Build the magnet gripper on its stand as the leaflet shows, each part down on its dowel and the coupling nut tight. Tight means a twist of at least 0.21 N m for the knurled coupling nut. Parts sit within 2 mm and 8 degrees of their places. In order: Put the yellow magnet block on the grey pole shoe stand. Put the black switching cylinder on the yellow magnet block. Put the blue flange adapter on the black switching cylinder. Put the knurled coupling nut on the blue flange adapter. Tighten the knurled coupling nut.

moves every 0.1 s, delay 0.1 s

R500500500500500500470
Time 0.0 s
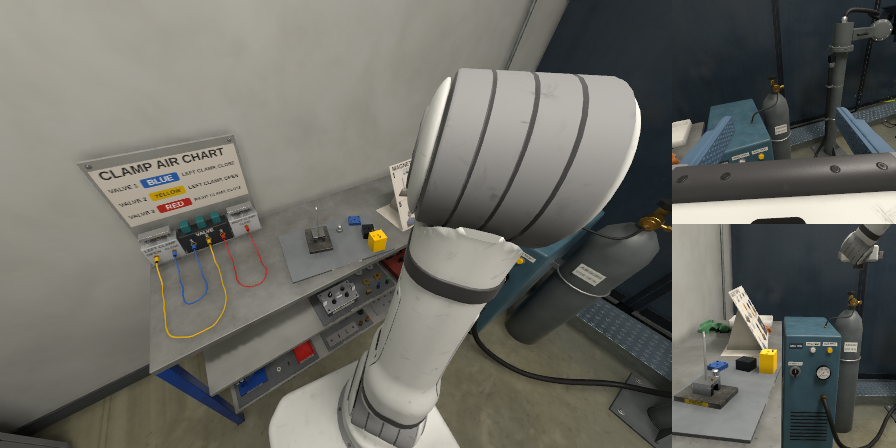C541 R610584362598507518519497402110e526520285

R498501502501501502500
R494504504503503506500
R490508507505505510500
R487511509507506512500
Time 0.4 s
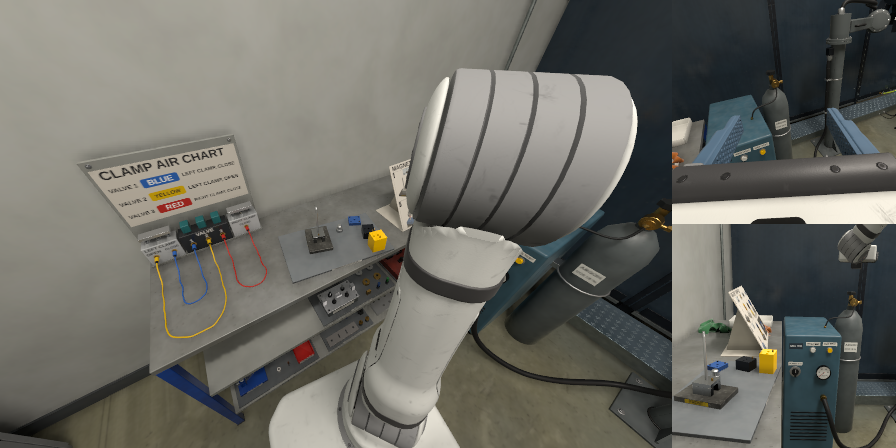C541 R609585363598512516516501401087e526520285

R485514510509507514500
R484514511509507516500
R482515511509507516500
R480517511509507516500
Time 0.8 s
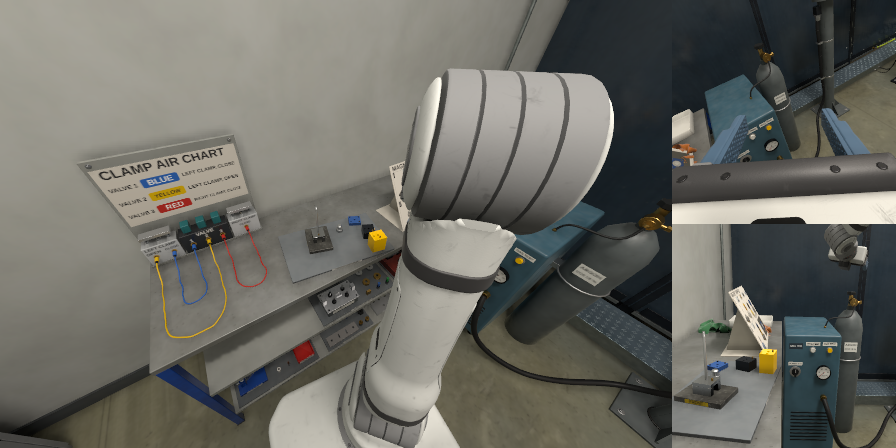C541 R602591367595531509504516401080e526520287

R479518512508507516500
R478518512508507516500
R478518513509508515500
R478520513509508515500
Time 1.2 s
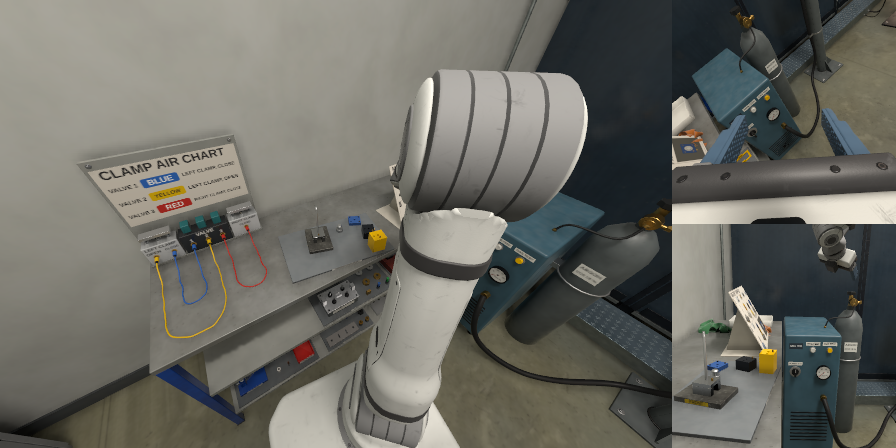C541 R593598372586552504488528405080e525521291

R478521513509507516500
R477520513509507516500
R477520513509507516500
R477523513508507516500
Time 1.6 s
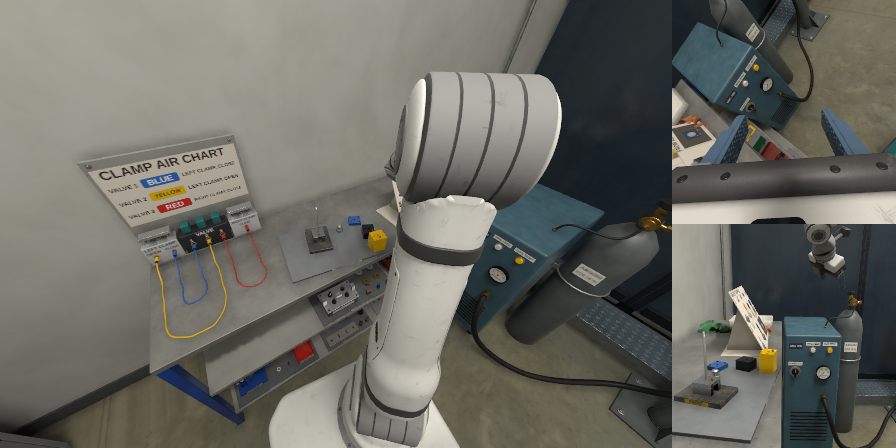C541 R583607378572569503470535411080e526522295

R478523513509507516500
R478523512509507516500
R478522512509507516500
R479521514509507516500
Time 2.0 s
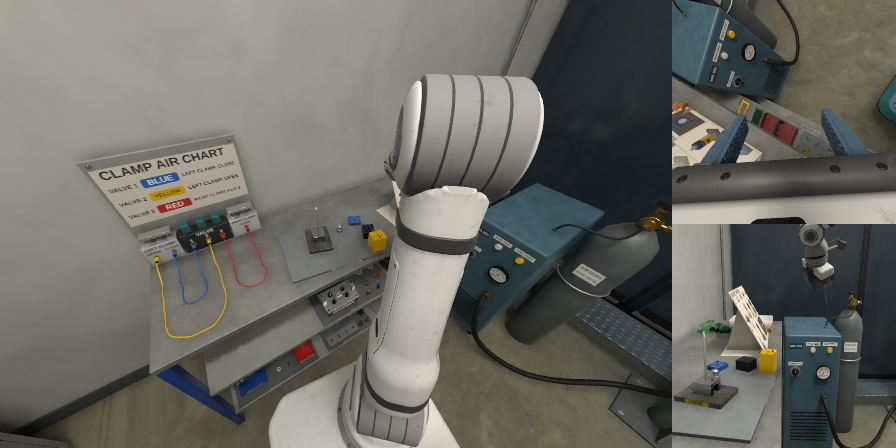C541 R574618383554584507452537421080e526523299

R479521514509507516500
R478522514509507516500
R478522514509507516500
R480522514508507516500
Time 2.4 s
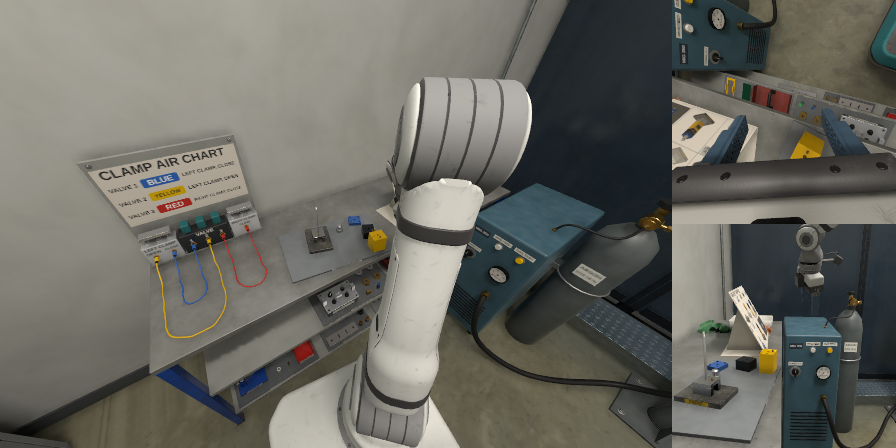C541 R565627389535593514435534432080e527524303

R481522514508507516500
R482521514509508515500
R483521514509508515500
R484521515509507516500
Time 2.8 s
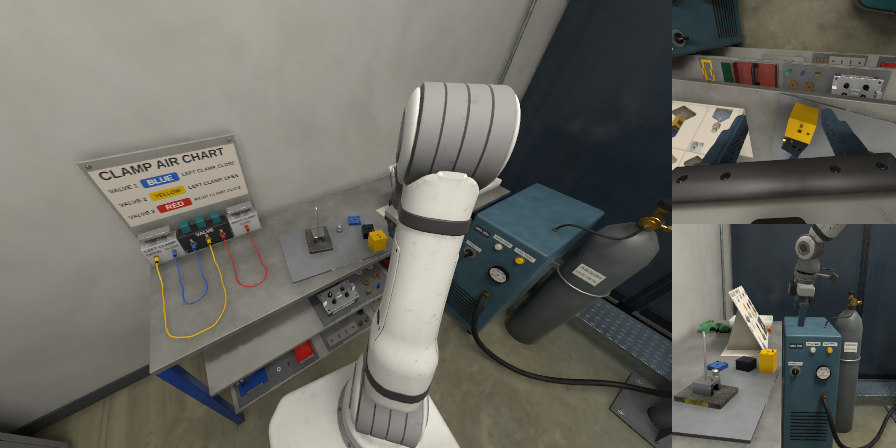C541 R556637395515596523421526444080e529525308

R486522515509507516500
R488523514509507516500
R489522513509507516500
R490520513509507515500
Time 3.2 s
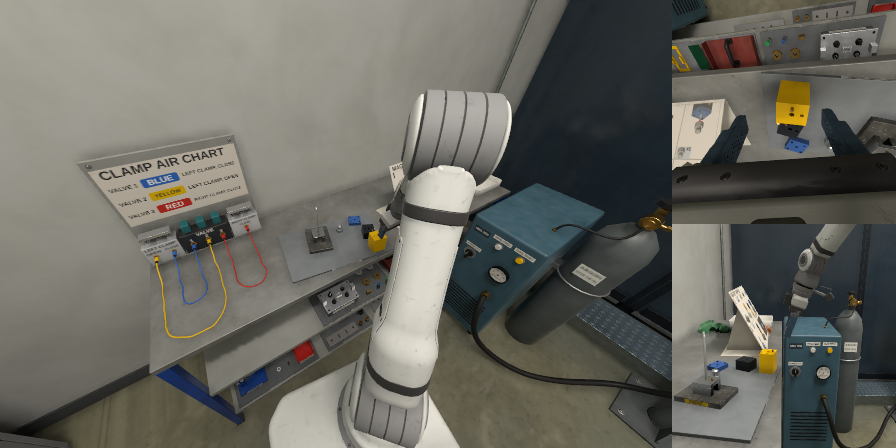C541 R551647401496594535411512456080e533528315

R492517511508506513500
R493513508506504510500
R496507505504503507500
R498502502
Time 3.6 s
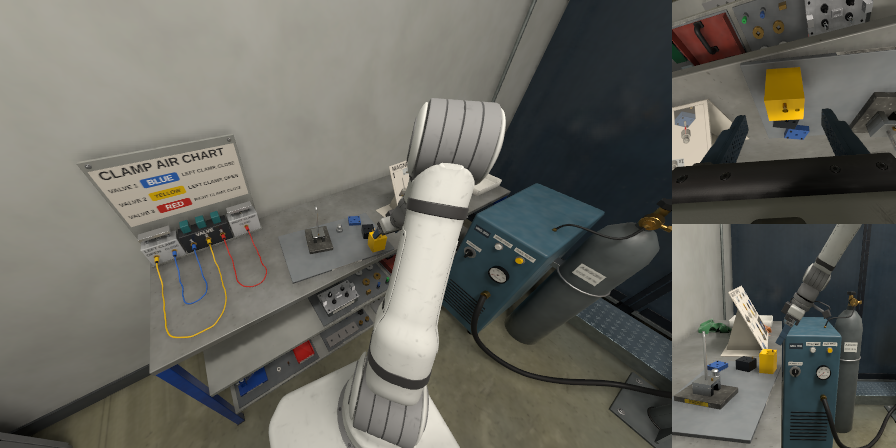C541 R547654405483588545407501464080e537532321

hold
hold
R500501501
R499505504
R497510508
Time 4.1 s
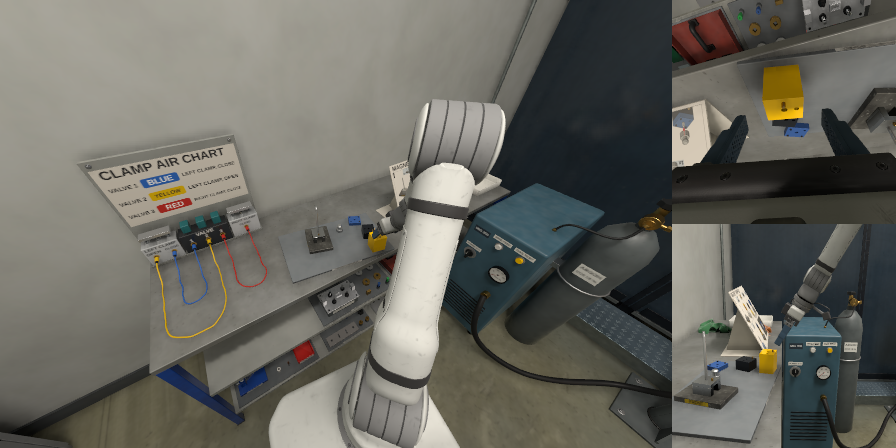C541 R547654406482587546406500465080e537533322

R494516512
R493520514
R494523514
R496522513
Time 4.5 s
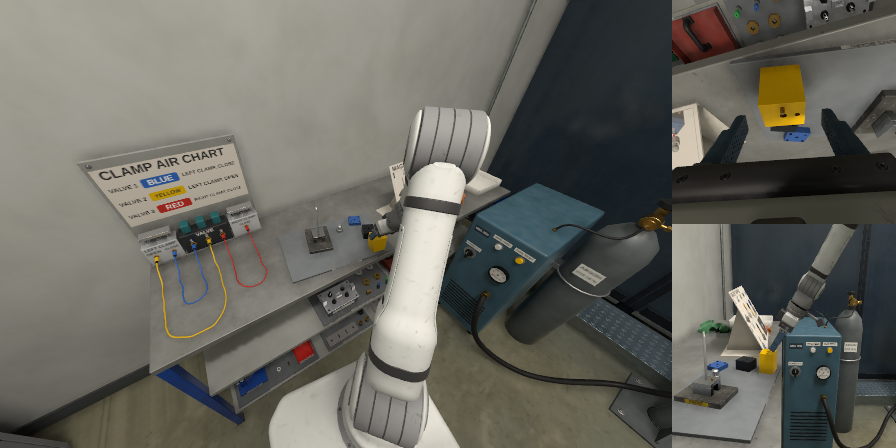C541 R545661411482587545406499465080e538537329

R498517510
R498512506501499499460
R499507504501499499460
R500504502500500500460
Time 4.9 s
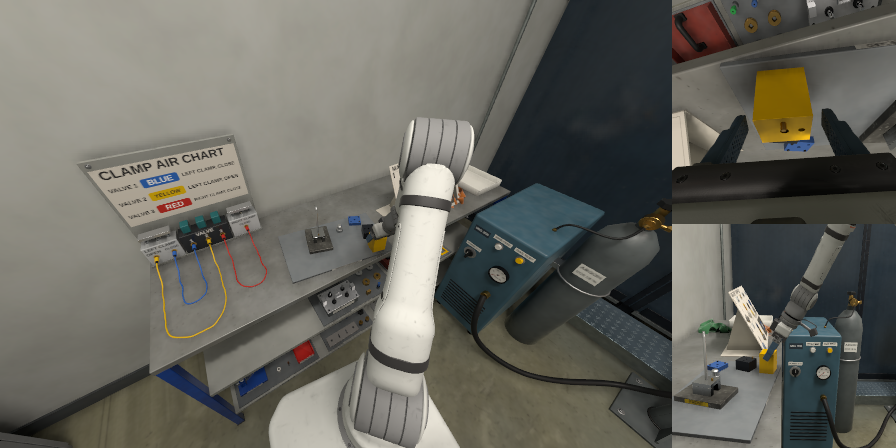C541 R544669415483587546407500464080e538542336

R500501501500500500460
R500500500500500500460
R500499500500500500460
R500499500500500500490
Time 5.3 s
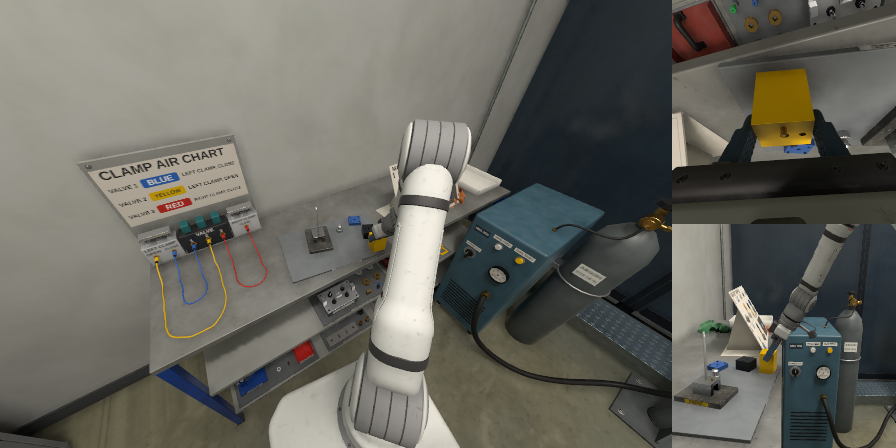C541 R544670416483587546407500464056e539543337

R500499500500500500490
R500499500500500500490
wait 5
R500498500
hold
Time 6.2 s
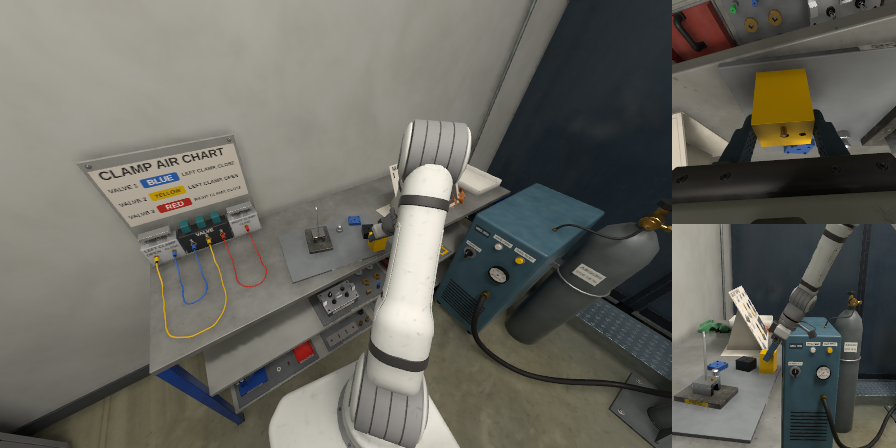C541 R544670416483587546407500464056e539543337

hold
R499489500
R496478501
R490465501501495500500
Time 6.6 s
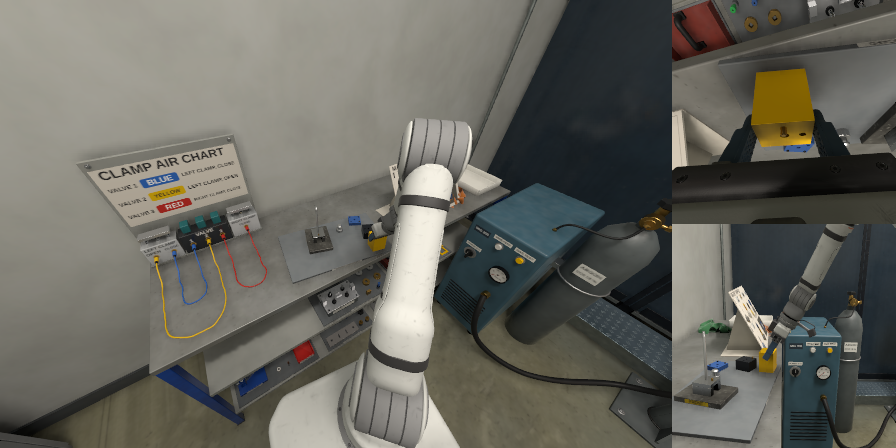C541 R543667415483587545407500464056e538542335

R484458499501489500500
R481461499500485500500
R480469498500483500500
R480476497500482500500
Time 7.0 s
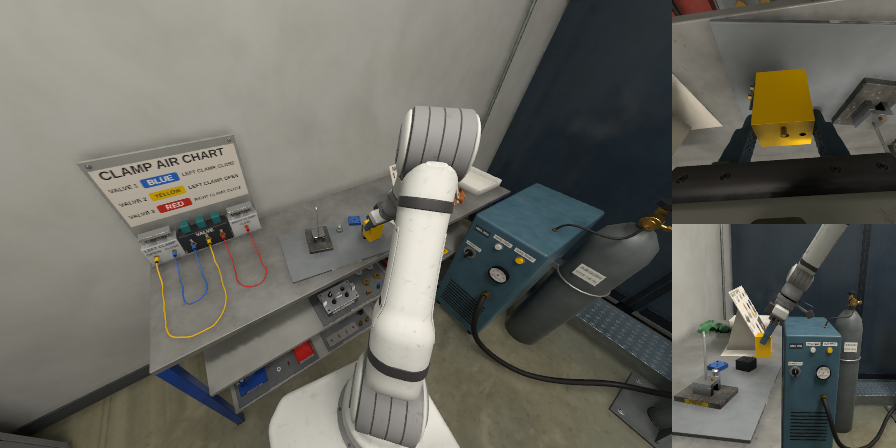C541 R536652416475588542414500449056e535536328

R480478497501482501500
R479480497501482501500
R479482497501482500500
R481483498501482500500
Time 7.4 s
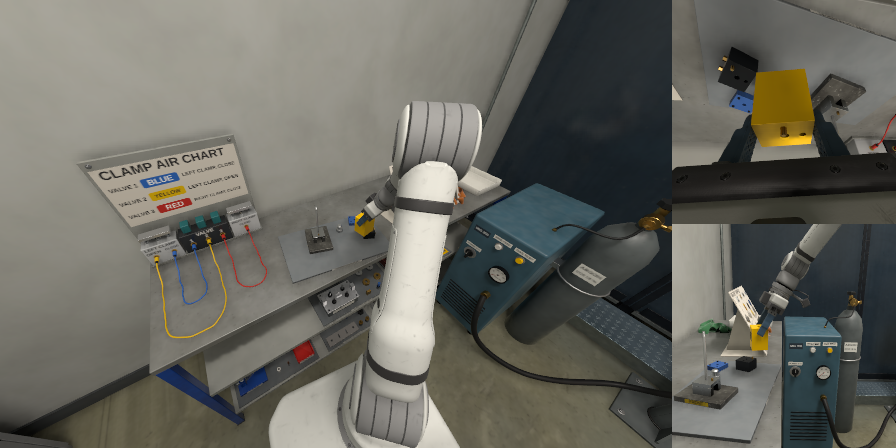C541 R527644415465587534431500428056e532533325

R483483498500482500500
R484484498500482500500
R484485498500482501500
R483486498501482501500
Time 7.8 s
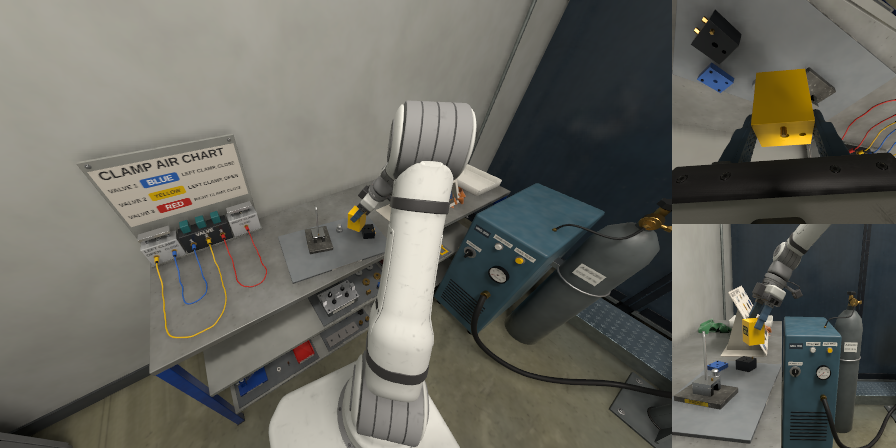C541 R520638414457587523453500412056e531533324

R483486499501482500500
R483486499500483500500
R483485499500483500500
R483484498500482501500
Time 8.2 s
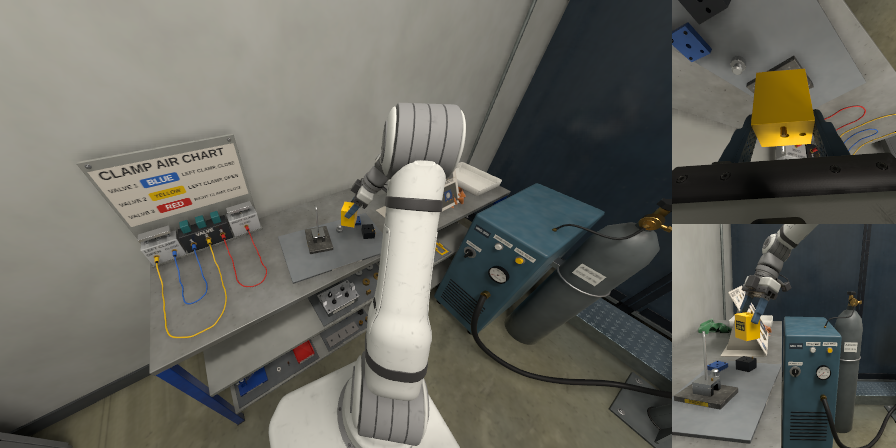C541 R512632414453587511478500402056e529534327

R483483496500482501500
R480483496501482501500
R477483497501482500500
R472482498500483500500
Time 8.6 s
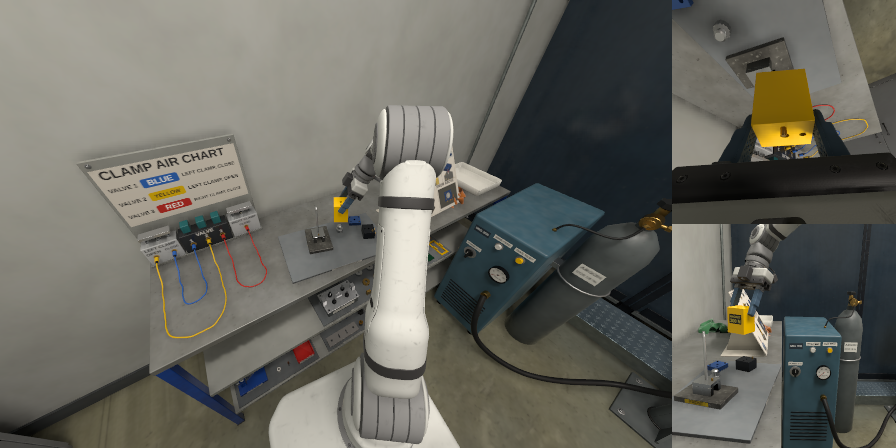C541 R504626413451587498505501400056e526535329

R470480499500485500500
R471482499500490501500
R476486498500495501500
R487492498
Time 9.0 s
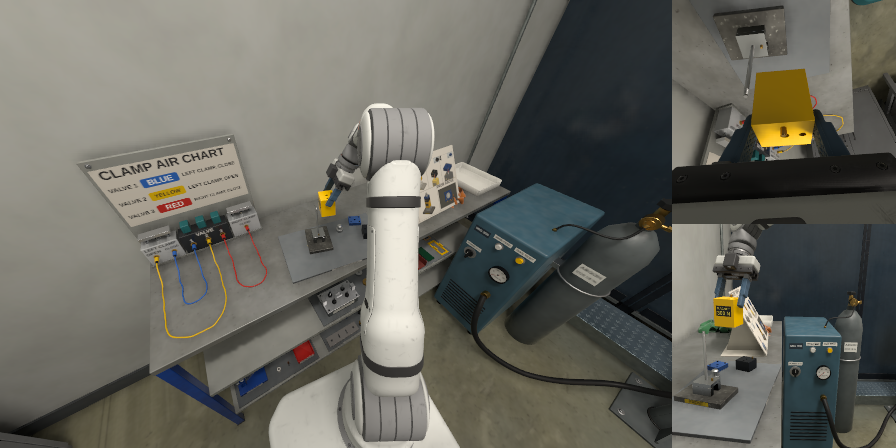C541 R491619413452587488524500403056e521537331

hold
hold
hold
R496499507
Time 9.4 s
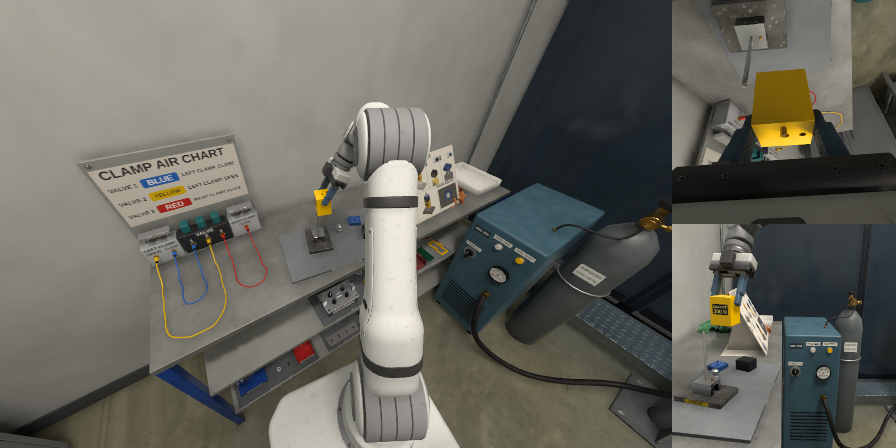C541 R489618413452587488525500403056e520537330

R492500515
R488502522
R486502523500500500500
R488504519
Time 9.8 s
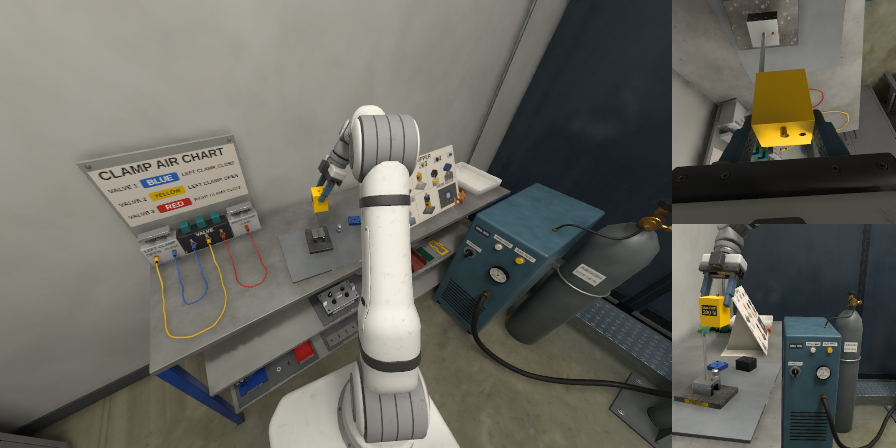C541 R485619420453587488525500403056e518540335

R491507513
R496507506
R500504501
R502501501
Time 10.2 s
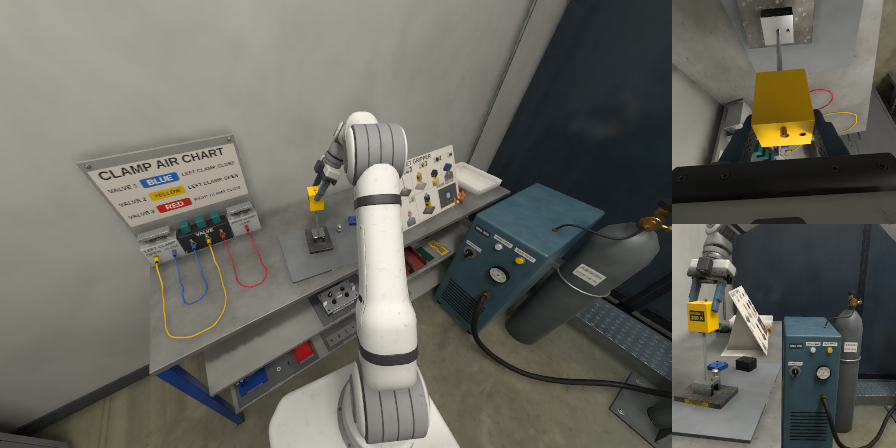C541 R482622425453587488525500403056e516545341

R502500503
R499500502
R497499499
R499500498
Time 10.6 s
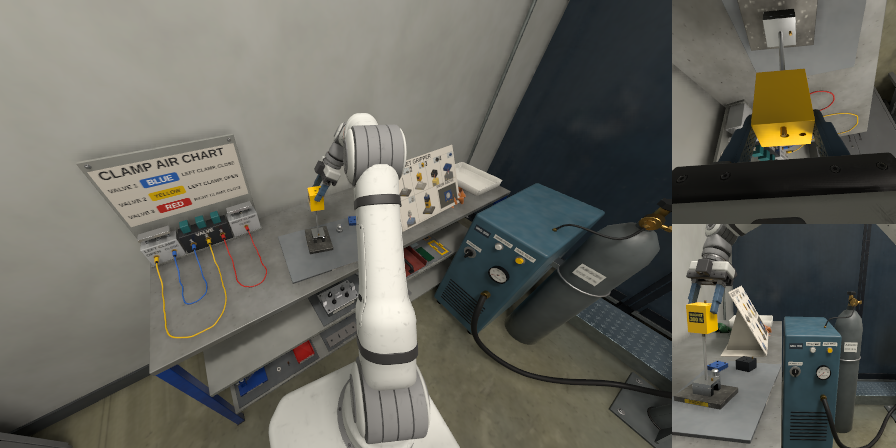C541 R482623425453587488525500403056e516546342

R502500499
R502499499500500500500
hold
hold
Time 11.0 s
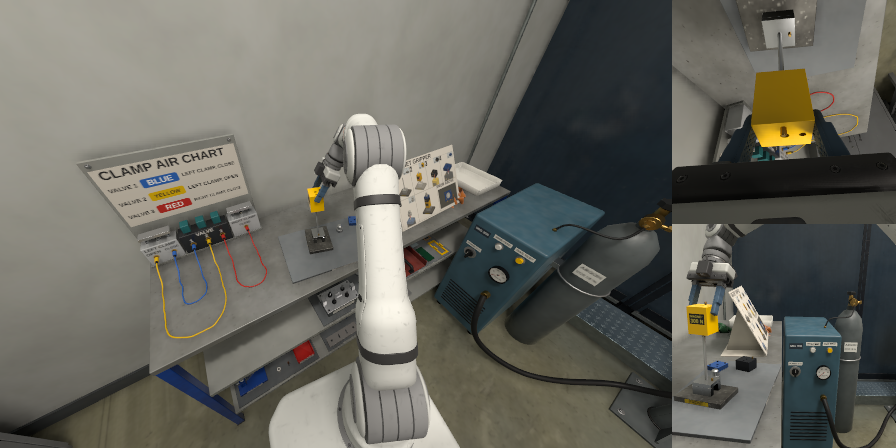C541 R482624425453587488525500403056e516546342

hold
R501506499
R501516499
R501526499
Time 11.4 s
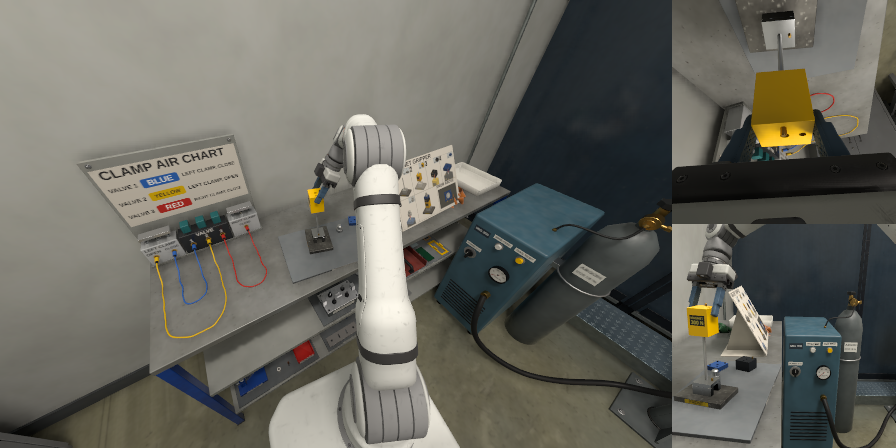C541 R482626425453588488525500403056e516546342

R502533499
R501537499
R500537499
R500536498
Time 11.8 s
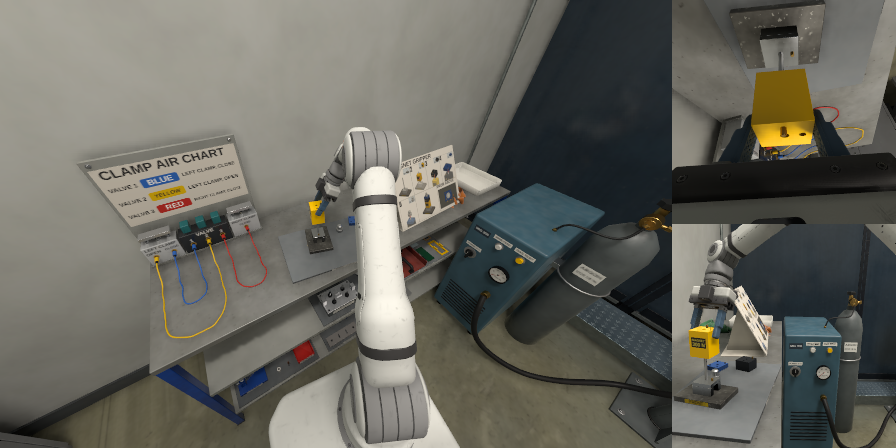C541 R482641425453587488525500403056e516550346

R500533498
R501526498
R501517499
R501509499
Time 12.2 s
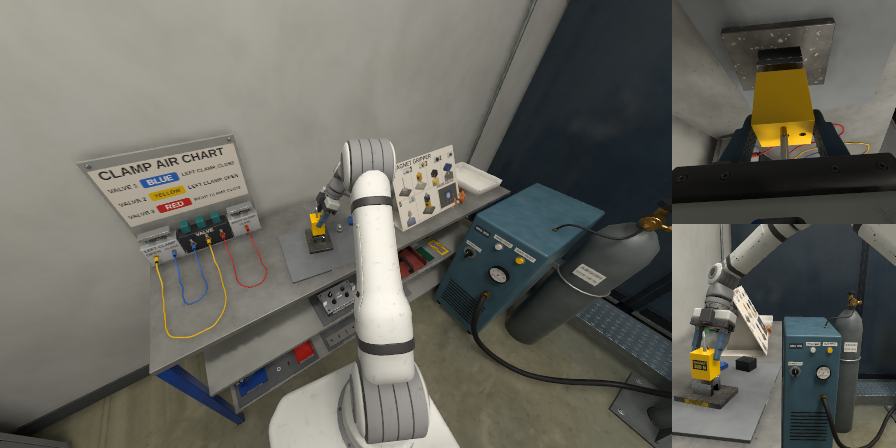C541 R482655425453587488525500403056e516555351

R500505499500500500514
hold
R501501499
hold
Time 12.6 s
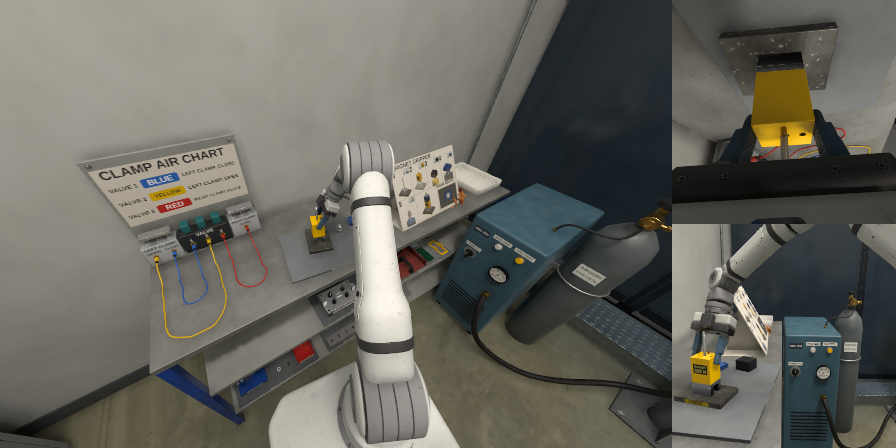C541 R482657425453587488525500403060e515557352

hold
R500500500
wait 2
R505490502500500500510
R512479504
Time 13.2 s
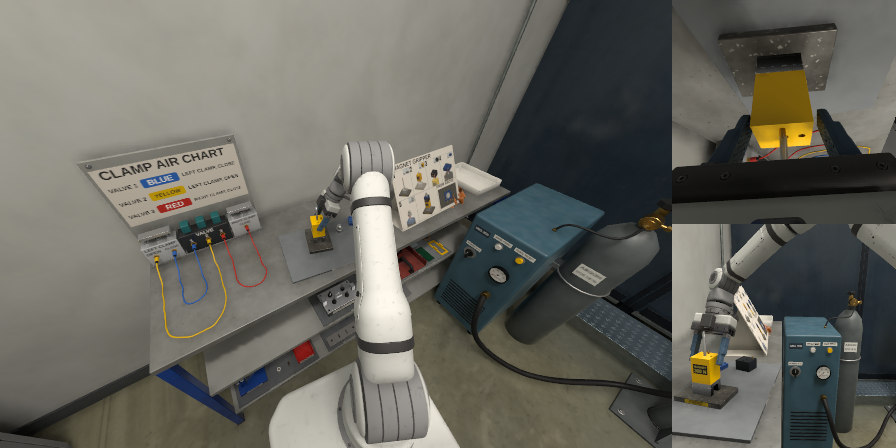C541 R482657425453587488525500403070e515557352

R523473505
R532475506500501500500
R541484506500502500500
R547494506500503501500
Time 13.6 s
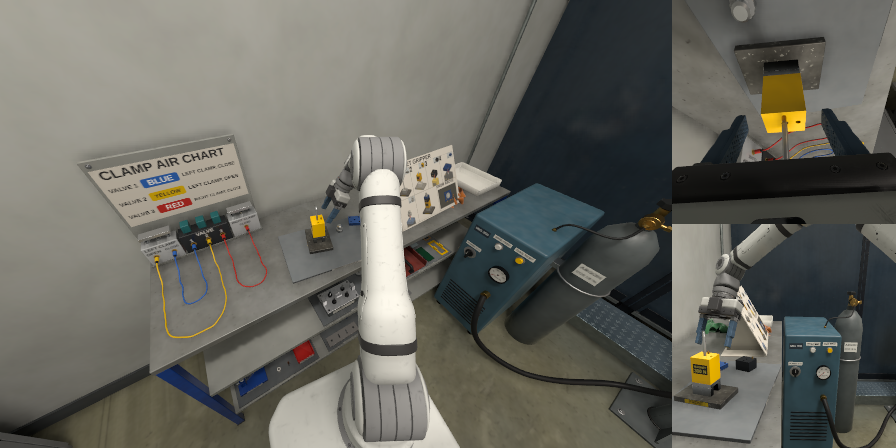C541 R493647428453588489524500403080e520554350

R549501507500504501500
R549505507499505501500
R549509507499505501500
R550510508500505500500
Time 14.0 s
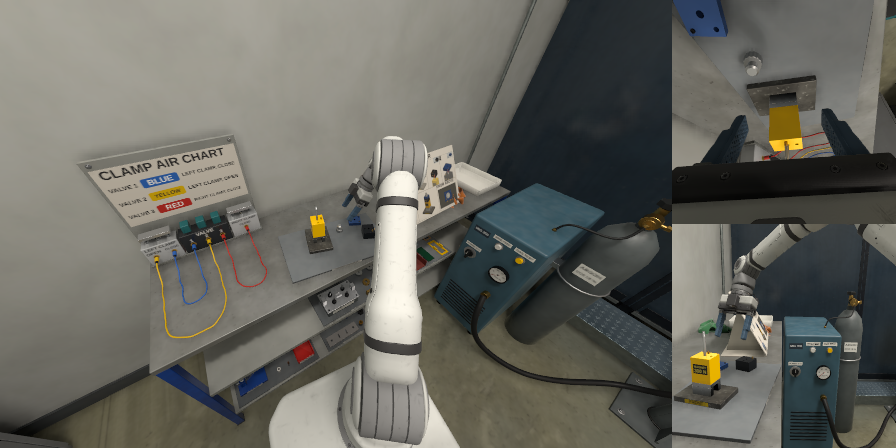C541 R514648430451587491517500402080e530556351

R550512507500505500500
R548513506500504500500
R546517506500503500500
R541519507500503500500
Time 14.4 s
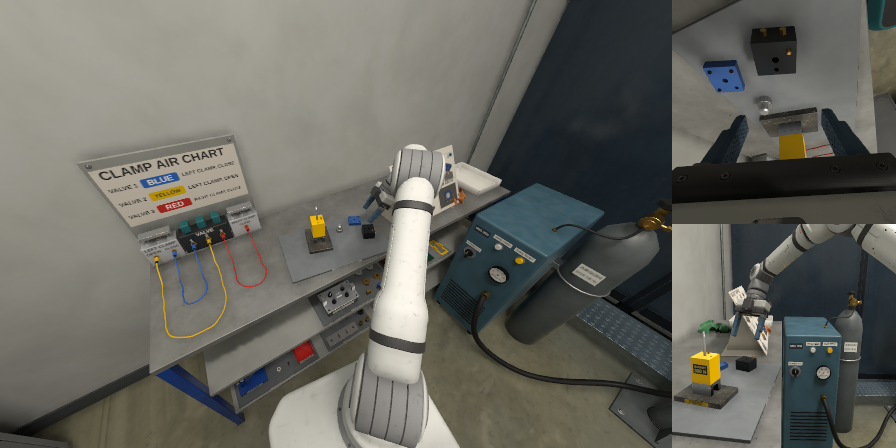C541 R536653433450586494511500401080e541562354

R528518505
R515516503
R506509501
hold
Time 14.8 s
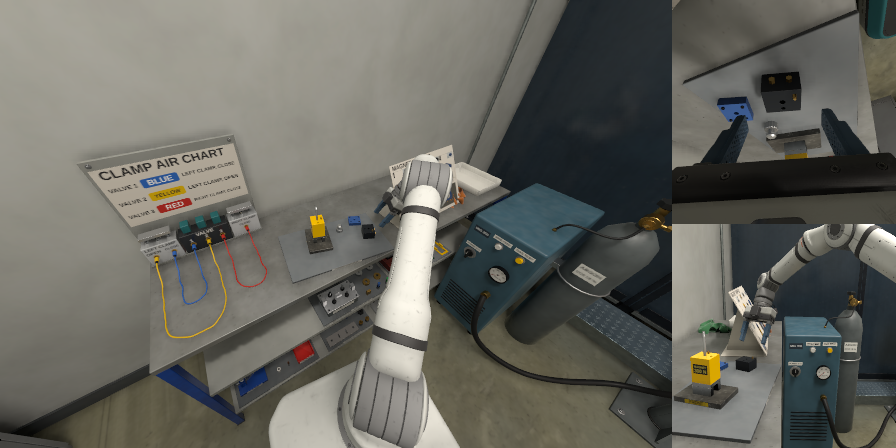C541 R546661435450586495509500400080e549570357

hold
hold
R496506500
R492513501
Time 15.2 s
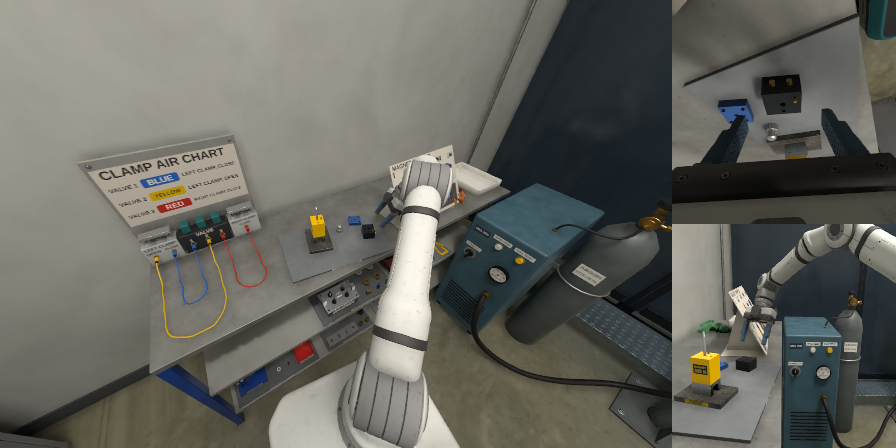C541 R546661435450586496509500400080e549570357

R487520501
R483524500500501500500
R483525499
R486524499
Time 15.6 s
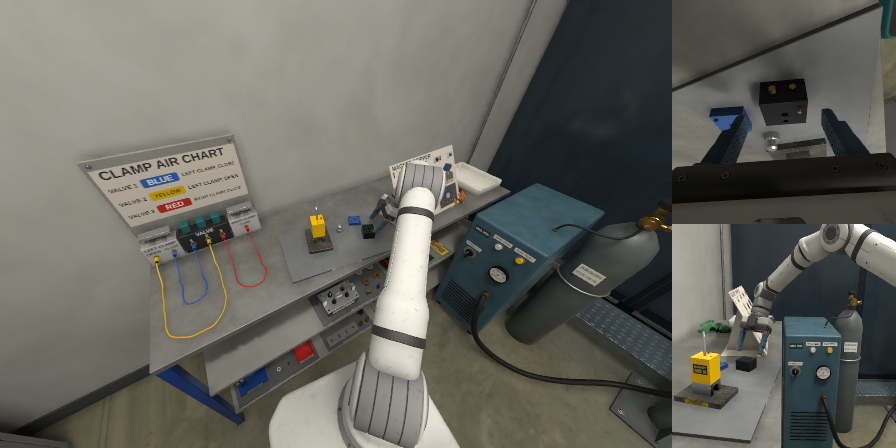C541 R540670435450586496508500400080e547572359

R489520499
R491514499501500500460
R495508499501500500460
R498505499500500500460
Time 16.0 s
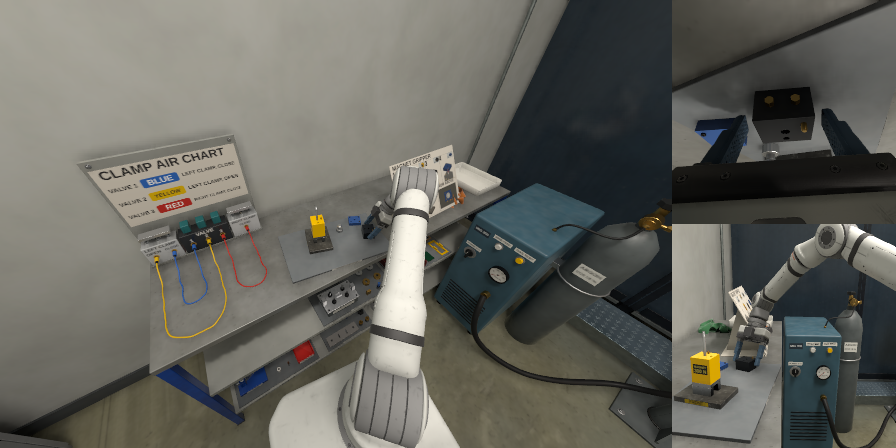C541 R536678435450586496508500400080e545575361

R500502500500500500460
R500500500500500500460
R500499500500500500460
R500499500500500500490
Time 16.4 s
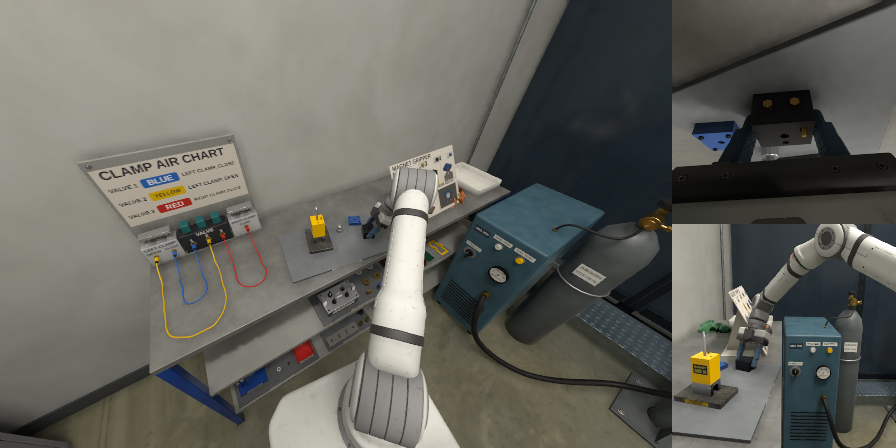C541 R536679435450586496508500400056e545576362

R500499500500500500490
R500499500500500500490
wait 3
R499489499
R497477499500502500500
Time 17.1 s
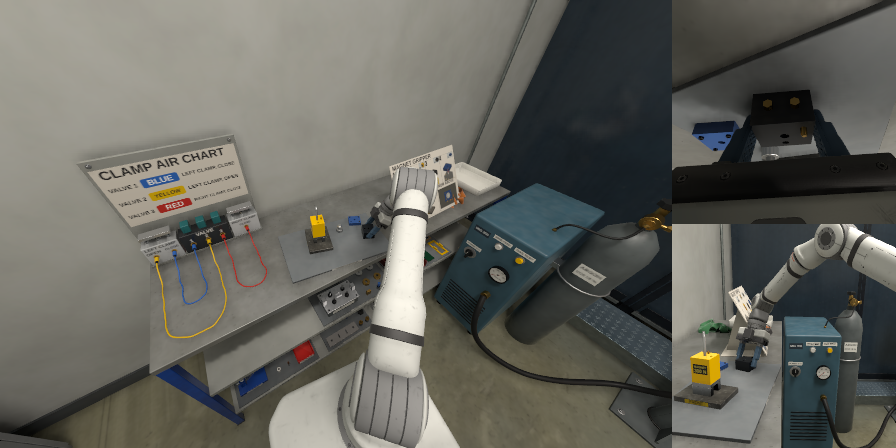C541 R535678435450586496508500400055e545576362

R492469499500507500500
R488468500500513501500
R487474500500517501500
R489480500500518500500
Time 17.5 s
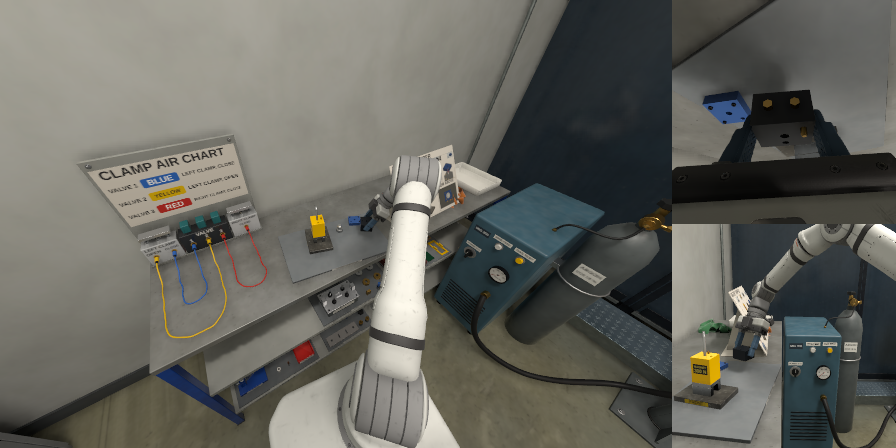C541 R532666435449586503494500400055e542567357

R490484500500518500500
R490486500500518500500
R491487500500519500500
R492488500500519500500
